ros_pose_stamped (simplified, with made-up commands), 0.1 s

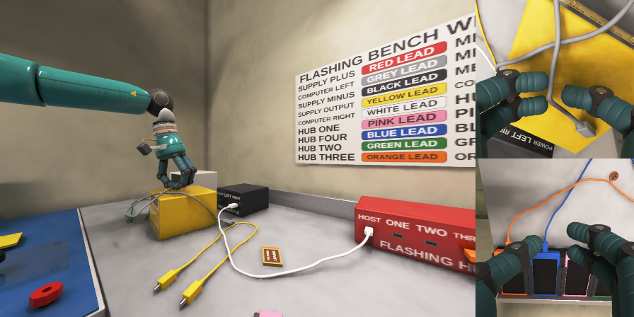R 334 -440 231, 0 0 -100, 26 96 0, 22, tips 0 -20 146, 12 19 147, -12 19 146. L 523 345 107, 12 -17 -98, 10 98 -15, 10, tips 0 14 129, 12 -13 130, -12 -13 130. Base. Head 22 0. Camera 183 34 190, 93 37 0, 37 -93 0
right_pose: {position: {x: 0.3335, y: -0.4402, z: 0.2313}, orientation: {x: 0.133, y: 0.991, z: -0.001, w: 0.001}}
right_gripper: {position: 0.0216}
right_thumb: {thumb_x: 0.0000, thumb_y: -0.0199, thumb_z: 0.1459}
right_index: {index_x: 0.0115, index_y: 0.0188, index_z: 0.1468}
right_middle: {middle_x: -0.0115, middle_y: 0.0188, middle_z: 0.1465}
left_pose: {position: {x: 0.5227, y: 0.3455, z: 0.1067}, orientation: {x: 0.047, y: 0.994, z: -0.081, w: 0.062}}
left_gripper: {position: 0.0096}
left_thumb: {thumb_x: 0.0000, thumb_y: 0.0139, thumb_z: 0.1291}
left_index: {index_x: 0.0115, index_y: -0.0127, index_z: 0.1304}
left_middle: {middle_x: -0.0115, middle_y: -0.0128, middle_z: 0.1303}
base: {forward: 0.0000, left: 0.0000, turn_left: 0.000}
head: {pan: 0.383, tilt: 0.000}

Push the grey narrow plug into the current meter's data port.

right_gripper: {position: 0.0217}
right_index: {index_x: 0.0115, index_y: 0.0194, index_z: 0.1470}
right_middle: {middle_x: -0.0115, middle_y: 0.0197, middle_z: 0.1465}
left_pose: {position: {x: 0.5252, y: 0.3468, z: 0.1076}, orientation: {x: 0.033, y: 0.996, z: -0.072, w: 0.050}}
left_gripper: {position: 0.0163}
left_thumb: {thumb_x: 0.0000, thumb_y: 0.0199, thumb_z: 0.1291}
left_index: {index_x: 0.0115, index_y: -0.0187, index_z: 0.1304}
left_middle: {middle_x: -0.0115, middle_y: -0.0188, middle_z: 0.1303}
base: {forward: -0.0001, left: 0.0000, turn_left: 0.000}
head: {pan: 0.381, tilt: 0.000}
